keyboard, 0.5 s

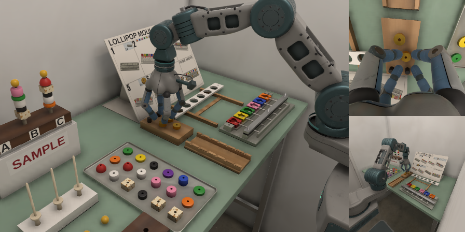R -14 512 846, 0 100 0, -98 0 -21, 34, tips 0 -26 158, 26 0 157, 0 26 157, -26 0 157. Base. Camera 1434, 2 52 85, 100 -4 0

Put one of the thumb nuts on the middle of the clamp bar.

> f9 w1 e1
